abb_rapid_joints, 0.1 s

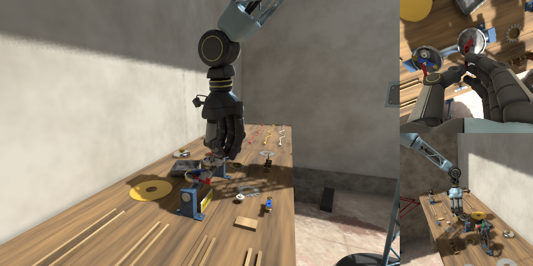R joints -22 55 -48 101 43 47 105, 700 -171 129, -8 -13 -99, -86 -49 13, 0, tips 0 -11 175, 30 5 176, 0 13 178, -30 3 176. Torso joints 581. Camera 897 352 303, -23 -95 -21, -97 24 -3
MoveAbsJ [-22.2,55.2,-48.2,101.4,42.6,47.2,105.5], vmax, fine, tool0;
g_MoveTo 0.0;
Set_thumb [0.0,-10.8,174.7];
Set_index [30.3,5.0,175.8];
Set_middle [0.0,12.5,178.3];
Set_ring [-30.3,3.2,176.0];
Set_torso [581.2];

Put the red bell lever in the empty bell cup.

MoveAbsJ [-21.8,55.5,-47.8,101.4,42.8,46.6,104.9], vmax, fine, tool0;
g_MoveTo 0.2;
Set_thumb [0.0,-3.1,170.8];
Set_index [30.3,4.8,175.7];
Set_middle [0.0,1.8,174.4];
Set_ring [-30.3,3.1,176.0];
